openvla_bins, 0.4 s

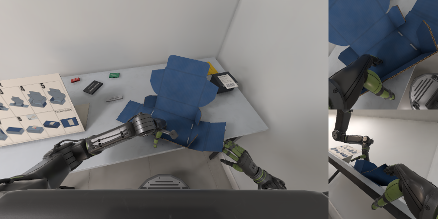R 268 209 589, -69 -21 70, -35 -75 -57, 96, tips 15 -12 123, 21 106 124, 4 105 125, -12 106 122, -28 105 102. L -21 131 627, -2 72 69, -36 64 -68, 96, tips 16 12 123, 21 -104 125, 4 -109 125, -12 -107 121, -28 -103 103. Base. Head 0 55. Camera 1418, 0 -57 -82

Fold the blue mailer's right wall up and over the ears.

101 95 104 120 126 103 255 128 128 128 128 128 128 128 129 128 128 128 128 128 128 128 128 128 128 128 128 128 255 128 128 128 128 128 128 128 129 128 128 128 128 128 128 128 128 128 128 128 128
